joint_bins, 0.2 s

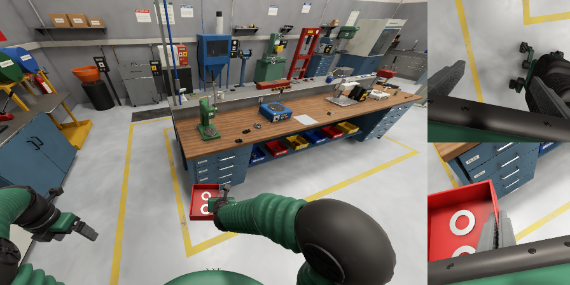R joints -13 17 22 137 -111 29 137, 481 -27 231, 67 1 -74, 0 -100 -1, 4. L joints 43 12 -10 110 2 58 -54, 295 500 295, 0 0 -100, 0 -100 0, 110. Torso joints 755. Base. Head 0 40. Camera 119 7 892, 76 0 -65, 0 -100 0

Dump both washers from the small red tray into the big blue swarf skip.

128 128 128 128 128 128 128 0 128 128 128 128 128 128 128 255 128 150 88 118 128 128
